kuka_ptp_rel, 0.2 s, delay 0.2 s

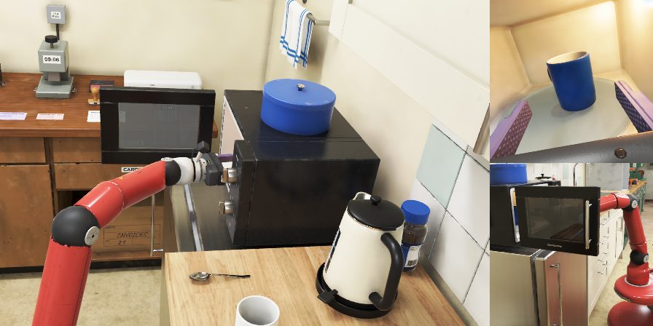R joints -11 14 -5 85 -98 44 -77, 711 -77 974, 80 -60 0, -60 -80 0, 96. Torso joints 196. Camera -430 -747 1698, 76 44 -47, 55 -83 10

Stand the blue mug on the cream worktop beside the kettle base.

PTP_REL {A1 0.04, A2 0.10, A3 -0.03, A4 -0.12, A5 0.02, A6 -0.07, A7 -0.01}
